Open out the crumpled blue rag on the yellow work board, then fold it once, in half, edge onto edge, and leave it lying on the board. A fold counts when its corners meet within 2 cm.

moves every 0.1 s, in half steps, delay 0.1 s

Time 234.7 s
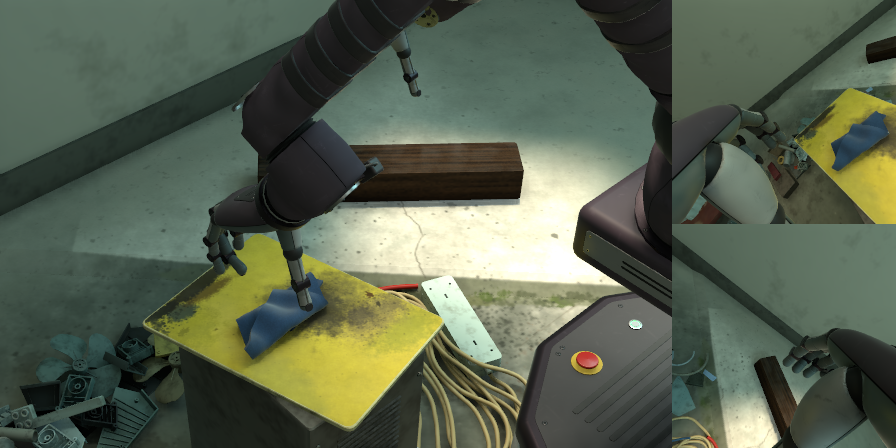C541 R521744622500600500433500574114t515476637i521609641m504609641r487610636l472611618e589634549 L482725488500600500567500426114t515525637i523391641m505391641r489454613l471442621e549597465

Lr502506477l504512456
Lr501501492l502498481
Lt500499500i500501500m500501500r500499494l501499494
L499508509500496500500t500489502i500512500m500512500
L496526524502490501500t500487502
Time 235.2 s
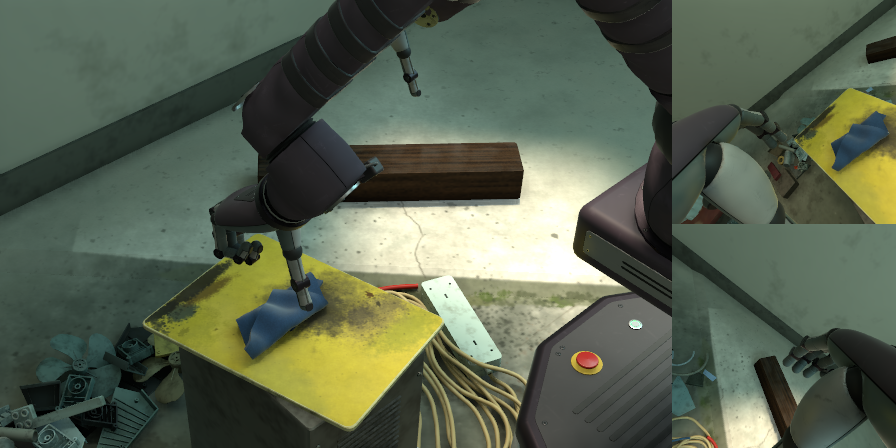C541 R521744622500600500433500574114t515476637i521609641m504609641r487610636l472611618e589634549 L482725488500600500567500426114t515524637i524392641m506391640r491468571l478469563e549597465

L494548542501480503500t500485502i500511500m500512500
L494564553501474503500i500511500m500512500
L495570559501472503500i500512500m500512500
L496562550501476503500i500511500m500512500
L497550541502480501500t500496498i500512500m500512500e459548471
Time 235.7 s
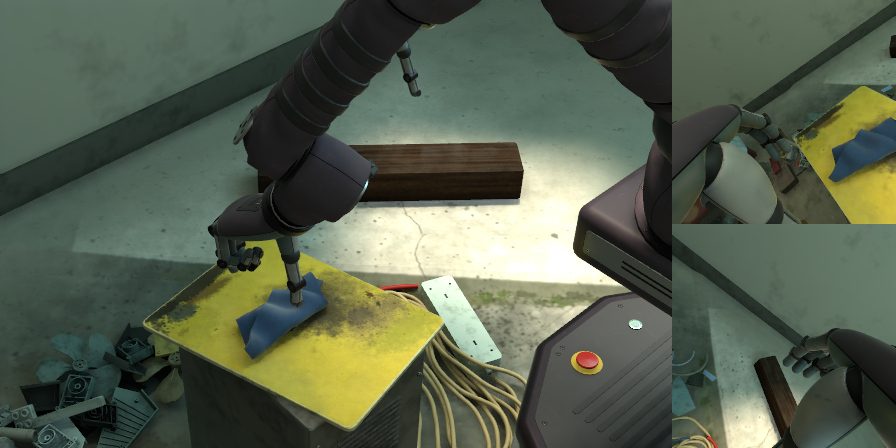C541 R521744622500600500433500574114t515476637i521609641m504609641r487610636l472611618e589634549 L481737497499600500578501437078t515506641i524413641m506413641r491468570l478469563e542602464

L496538536502482501500t500491499i500512500m500512500e465536499
L496536536503484502500t500489500i500512500m500512500
L493540536502482504500t500489500i500511500m500511500
L492556545502478504500t500490500i500506500m500505500
L491572558501470503500t500491500i500504500m500504500
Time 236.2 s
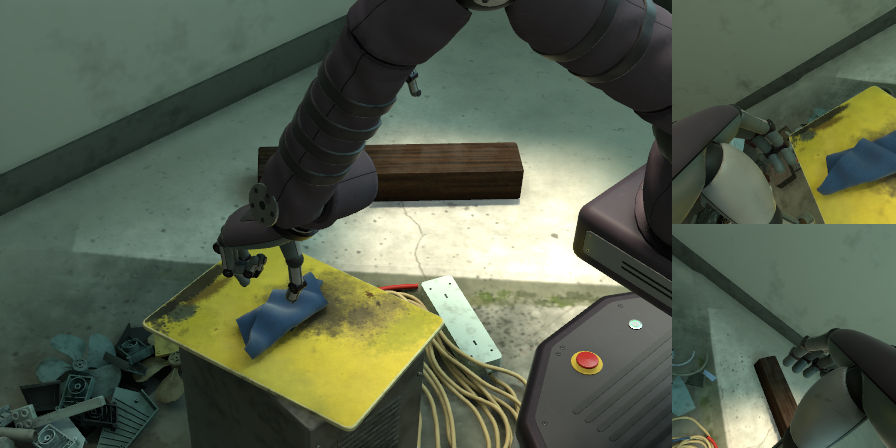C541 R521744622500600500433500574114t515476637i521609641m504609641r487610636l472611618e589634549 L480747506499600501586502448047t515494640i524431641m506432641r491468570l478469563e534610465

L490584567501466503500t500492500e445556640
L489586569500464504500t500502500i500502500e454562666
L490574560498470506500t500493499i499506498m500506498r500500498l500499498e471558658
L493556548498476506500t500499500i500501500m501500500r500500499l500499500e488548633
R503498499 L496532528500486504500t500488499i500504499m500504499r500500498l500499499e497532586
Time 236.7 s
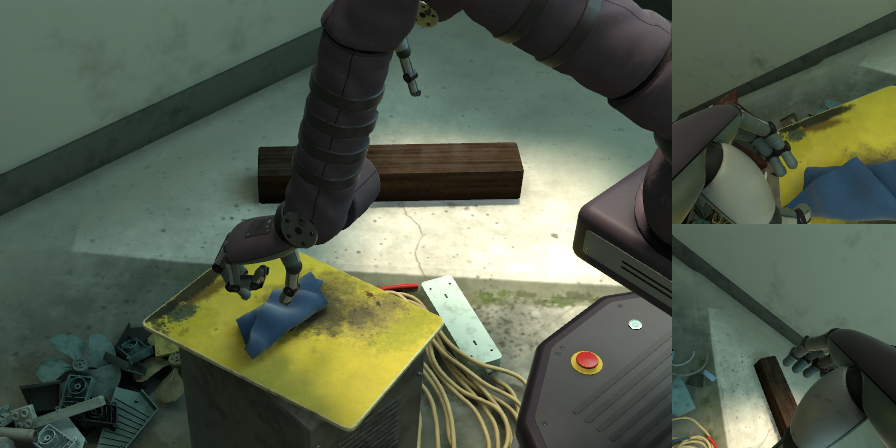C541 R521744622500600500433500574114t515476637i521609641m504609641r487610636l472611618e589634549 L478764519497600501595503469033t515485639i523437640m506437640r491468569l478468561e524621492

L499514516501492503500t500499500i501497501m500497501r500500501l500500501
L500502504
hold
hold
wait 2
L502496501
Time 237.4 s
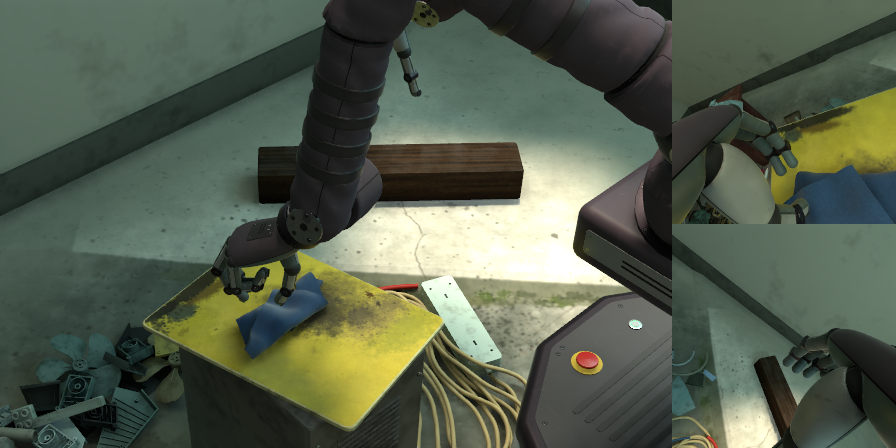C541 R521744622500600500433500574114t515476637i521609641m504609641r487610636l472611618e589634549 L477767522496600501597504474033t515482639i524434641m506434640r491468570l478468562e524625503

hold
hold
L503496499
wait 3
L502512501e496516514
L502528501e493530529
L502542501e492542542
L500544500e491546547
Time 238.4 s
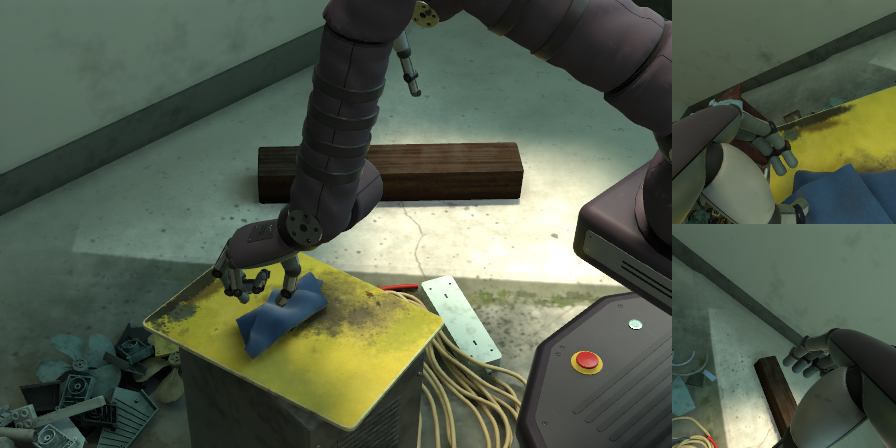C541 R521744622500600500433500574114t515476637i521609641m504609641r487610636l472611618e589634549 L477769522496600501597504474033t515482639i524434641m506434640r491468570l478468562e523627505

L499542497e495546549
L501536498e497542546
L503524499e500530533
L500510500
hold
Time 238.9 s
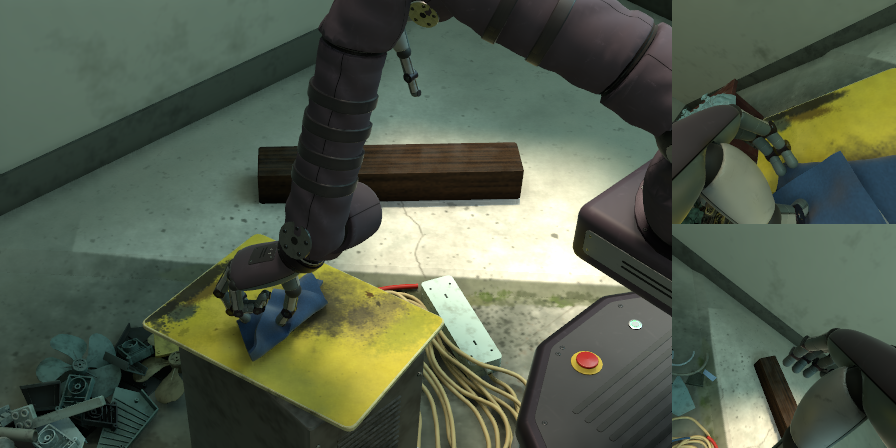C541 R521744622500600500433500574114t515476637i521609641m504609641r487610636l472611618e589634549 L477778522496600501597504474033t515482639i524434641m506434640r491468570l478468562e522635514

hold
hold
L503498499t500495500i500505500m500505500
hold
Li500506500m500505500
Lt500496500i500506500m500505500
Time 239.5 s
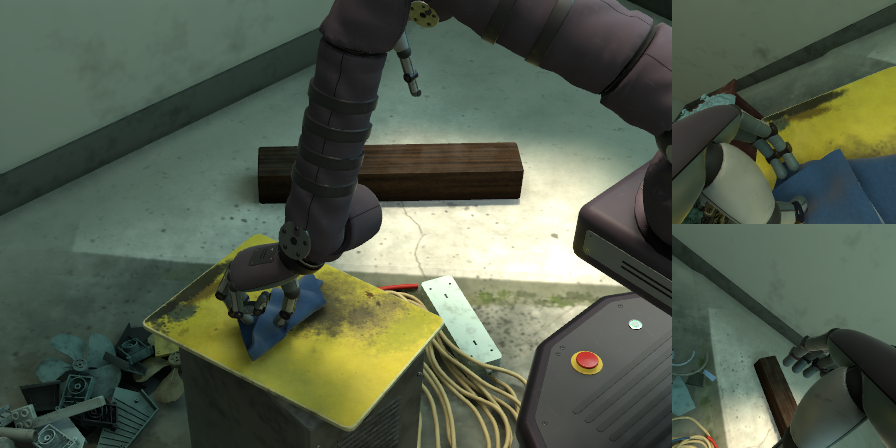C541 R521744622500600500433500574114t515476637i521609641m504609641r487610636l472611618e589634549 L477778522496600501597504474025t515478639i524439641m506439641r491468570l478468562e522636515

Li500506500m500505500
Lt500496500i500506500m500505500
Lt500496500i500506500m500505500
Lt500496500i499506500m500505500
Lt500496500i499506500m500505500
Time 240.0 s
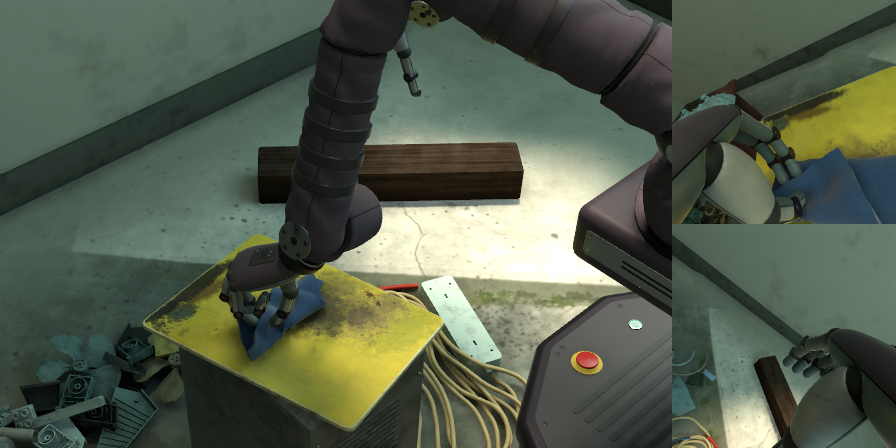C541 R521744622500600500433500574114t515476637i521609641m504609641r487610636l472611618e589634549 L477778522496600501597504474012t515474640i524447641m506446641r491468570l478468562e522636515

Lt500495500i500507499m500505500
Lt500495500i500507499m500505500
Lt500494500i499508499m500505500
Lt500498499i498508498m500505499
Lt501498499i499504498m500503499
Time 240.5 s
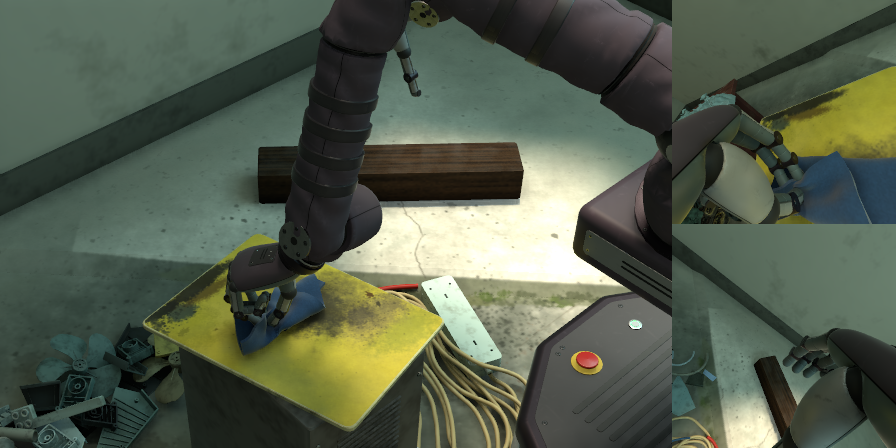C541 R521744622500600500433500574114t515476637i521609641m504609641r487610636l472611618e589634549 L477778522496600501597504474002t514470640i525454642m506453641r491468570l478468562e522636515

Lt501490497i498506497m500504497r500500499l500500499
Lt502482495i497508496m500506496r500500496l500500497
L503494499t502478494i496510495m499508495
L504476498r500500496l500500497e510484507
L505456496500502500500r500499496l500499497e522466514
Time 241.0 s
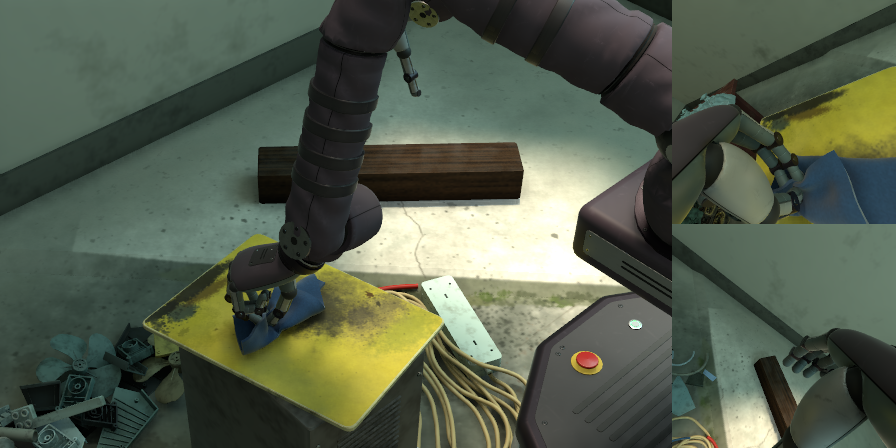C541 R521744622500600500433500574114t515476637i521609641m504609641r487610636l472611618e589634549 L477778522496600501597504474000t514469640i524455641m506455640r491468566l478468560e522636515

L509440494500506500500l500499497e529452514
L513434492500510500500r500499497l500499497e530446505
L520428484499520497500r500499497l500499497e532440495
L526422479498530496500r500499497
L531416475496538495500r500499497l499499497
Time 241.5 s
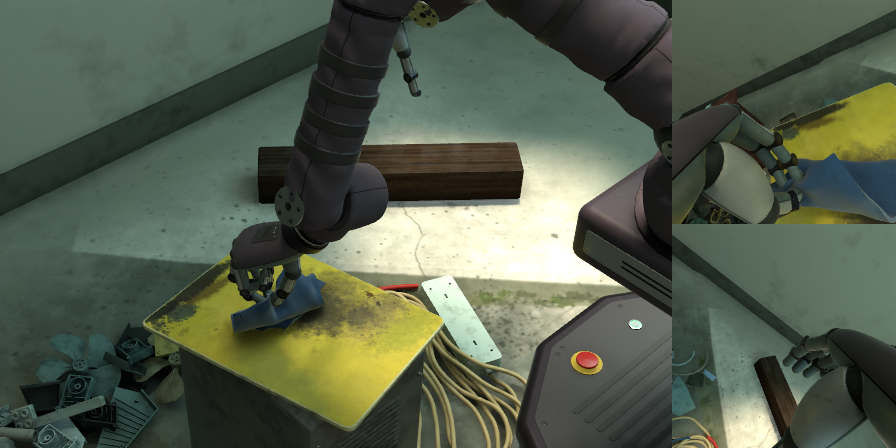C541 R521744622500600500433500574114t515476637i521609641m504609641r487610636l472611618e589634549 L480766520497600501594504467000t514469640i524455641m505455640r491466561l478466555e528626517

L536414471494540494500r500499497
L544418464494542494500r500498498l499499498
L553424456494544494500l500499499
L568432444495544492500e535434413
L579440434495544492500l500499500e539438411
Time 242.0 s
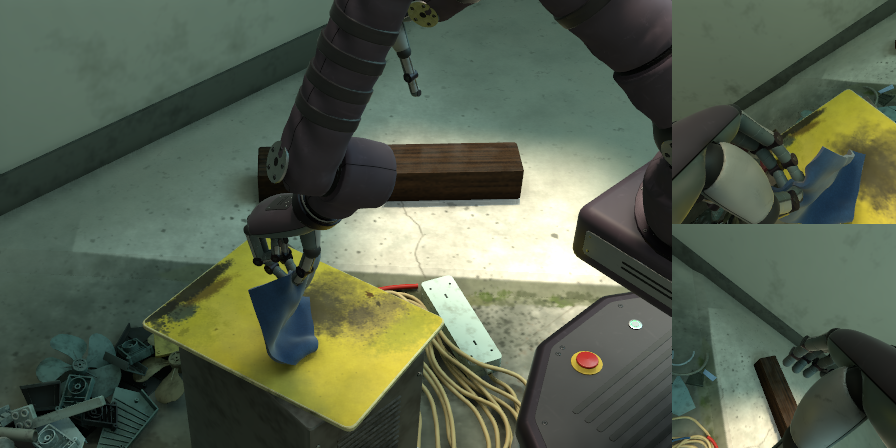C541 R521744622500600500433500574114t515476637i521609641m504609641r487610636l472611618e589634549 L489749512500600498580499440000t515468640i524455641m505455640r491464558l477465552e535610503

L582446432495540492500
L578454439497538493500
L562462452496530495500
L546474466498522496500
L526484479498512496500
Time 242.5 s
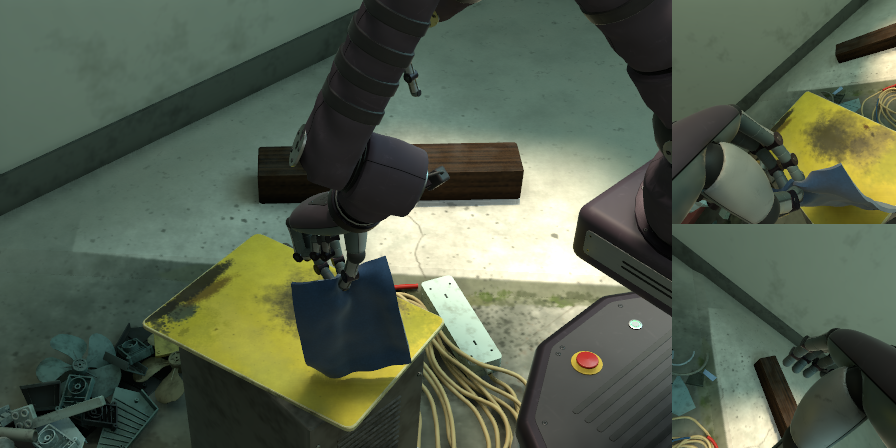C541 R521744622500600500433500574114t515476637i521609641m504609641r487610636l472611618e589634549 L504738500503600495561495421000t515468640i524455641m505455640r491464558l477464552e544598487

hold
hold
hold
hold
hold
